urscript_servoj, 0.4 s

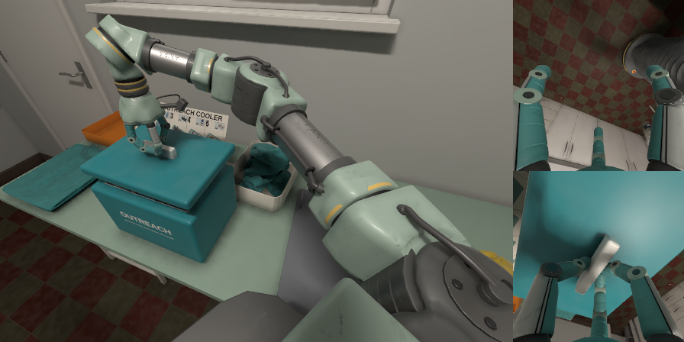R joints 99 17 -82 60 -135 130 56, 614 -132 305, -1 -1 -100, -51 86 0, 10, tips 0 -20 146, 6 7 142, -6 7 142. L joints -14 133 17 85 -85 112 -119, 412 467 449, 0 0 -100, 0 -100 0, 142, tips 0 82 147, 71 -41 147, -71 -41 147. Torso joints 397. Base. Head -38 41. Camera 94 -49 639, 59 -47 -66, -62 -79 0
servoj([1.7261, 0.3048, -1.4364, 1.0509, -2.3553, 2.2710, 0.9778]) # right
rq_move(238) # right
set_thumb([0.000, -0.020, 0.146]) # right
set_index([0.006, 0.007, 0.142]) # right
set_middle([-0.006, 0.007, 0.142]) # right
servoj([-0.2373, 2.3140, 0.2908, 1.4918, -1.4903, 1.9524, -2.0719]) # left
rq_move(0) # left
set_thumb([0.000, 0.082, 0.147]) # left
set_index([0.071, -0.041, 0.147]) # left
set_middle([-0.071, -0.041, 0.147]) # left
set_torso([0.397])
set_base([0.000, 0.000, 0.0000])
set_head([-0.6650, 0.7199])

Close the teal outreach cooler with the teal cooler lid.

servoj([1.6858, 0.2787, -1.4263, 1.0287, -2.3660, 2.2256, 1.0031]) # right
rq_move(215) # right
set_thumb([0.000, 0.019, 0.117]) # right
set_index([-0.006, -0.019, 0.125]) # right
set_middle([0.005, -0.019, 0.126]) # right
servoj([-0.2349, 2.3131, 0.2904, 1.4939, -1.4904, 1.9527, -2.0710]) # left
set_base([0.000, 0.000, -0.0001])
set_head([-0.6621, 0.7196])
